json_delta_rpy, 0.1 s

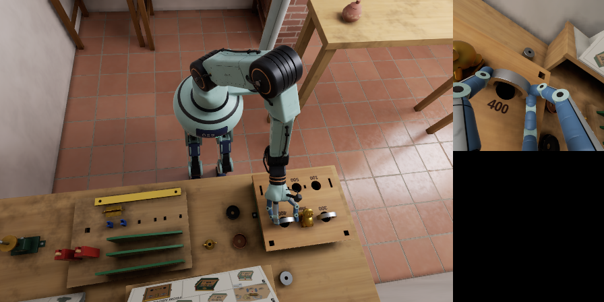R 520 200 923, 81 -1 -59, -1 -100 2, 42, tips 0 -71 145, 7 5 145, -4 8 145. Base. Camera 655 -81 1870, -42 12 -90, 13 99 7

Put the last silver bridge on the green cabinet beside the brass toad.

{"arm": {"position": {"x": -0.1, "y": 0.0, "z": -2.2}, "grip": 0.19}}
